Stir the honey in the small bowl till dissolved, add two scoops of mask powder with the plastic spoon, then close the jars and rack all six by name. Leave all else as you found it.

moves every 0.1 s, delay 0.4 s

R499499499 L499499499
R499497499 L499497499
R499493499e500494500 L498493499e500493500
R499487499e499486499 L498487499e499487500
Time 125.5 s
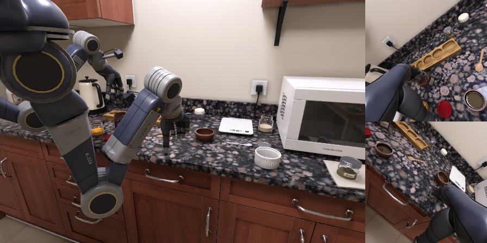C521 R493573394500600500519500598096t515488623i521606624m504606625r487607622l472604602e452583348 L428548461500600500481500402096t515512623i521394624m504394625r487393622l472396602e379553404

R498481499e499481499 L498481499e499481500
R498476499e502479502 L499476499e501478501
R499473499e507478501 L499473499e502475502
R499475499e505479500 L499476499e501477501
R499478499e500479501 L499479499e500479500
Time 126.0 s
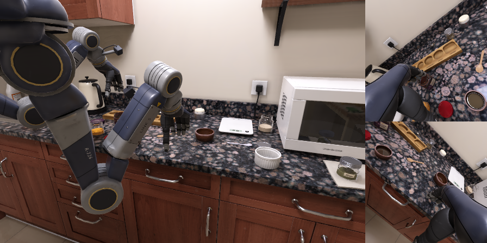C521 R493568394500600500519500598096t515488623i521606624m504606625r487607622l472604602e453578348 L428543461500600500481500402096t515512623i521394624m504394625r487393622l472396602e379547404

R498478499e501479500 L498478499e500478500
R498478499e502479499 L498477499e500478501
R499478499e501479500 L498478499e500479501
R499479499e500479501 L499479499e500479500
R499480499e498479502 L499479499e500480500
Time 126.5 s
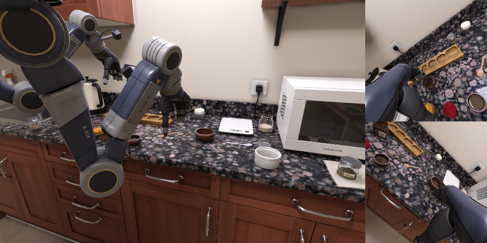C521 R493555394500600500519500598096t515488623i521606624m504606625r487607622l472604602e454566348 L428530461500600500481500402096t515512623i521394624m504394625r487393622l472396602e380535404

R499479499e499479501 L499479499e500479500
R498478499e501479500 L498478499e500479500
R498478499e500479500 L498479499e500479500
R499479499e498479502 L498479499e500480500
R499482499e495480501 L498482499e499481499
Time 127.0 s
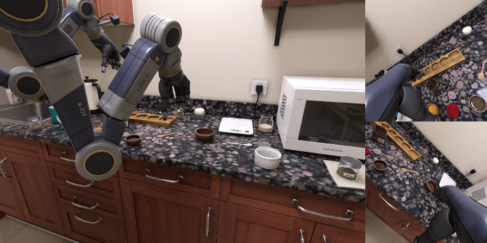C521 R493543394500600500519500598096t515488623i521606624m504606625r487607622l472604602e454555349 L428518461500600500481500402096t515512623i521394624m504394625r487393622l472396602e380523404

R498488499e494484498 L499488499e498486499
Re496492498 L499495499
R499498499
hold
hold
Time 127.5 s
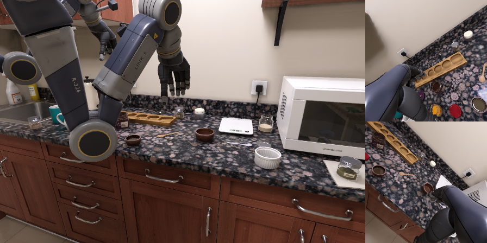C521 R493534394500600500519500598096t515488623i521606624m504606625r487607622l472604602e452544348 L428509461500600500481500402096t515512623i521394624m504394625r487393622l472396602e380513404

hold
R498499499 L495510497500496500500
L492522495500492500500
L490536494500489500500
L489545494500486500500
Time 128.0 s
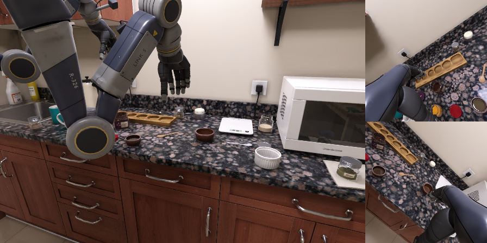C521 R493533394500600500519500598096t515488623i521606624m504606625r487607622l472604602e452544348 L428509462500600500481500402096t515512623i521394624m504394625r487393622l472396602e379513404

L488549493500484500500
L488550493501483500500
L488550493501483500500
L488550494500483500500
L487550495500484499500
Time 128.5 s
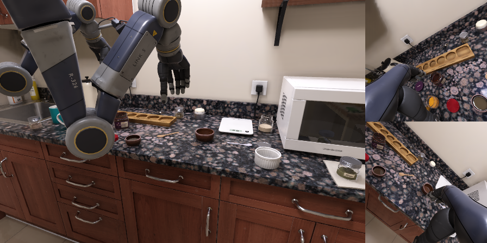C521 R493533394500600500519500598096t515488623i521606624m504606625r487607622l472604602e452544348 L424526459500600499500499400096t515512623i521394624m504394625r487393622l472396602e375522398

L486551496500484500500
L487551495500483500500
L488550495500483500500
L488548495500484500500
L489544496500485499500
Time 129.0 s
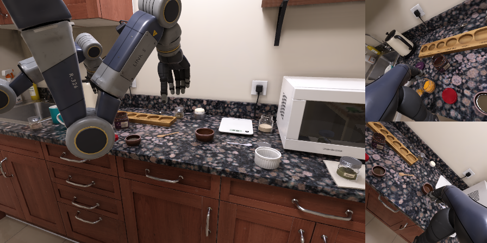C521 R493533394500600500519500598096t515488623i521606624m504606625r487607622l472604602e452544348 L417557456500600500535500406096t515512623i521394624m504394625r487393622l472396602e367533387

L491535497500488499500
L492524497500492500500
L495512498501496500500
hold
L499499499500500500500
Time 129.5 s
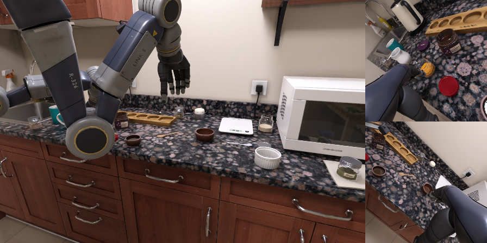C521 R493533394500600500519500598096t515488623i521606624m504606625r487607622l472604602e452544348 L412582454501600500560499420096t515512623i521394624m504394625r487393622l472396602e366535383

hold
hold
B505495497
B513486493
B522477488
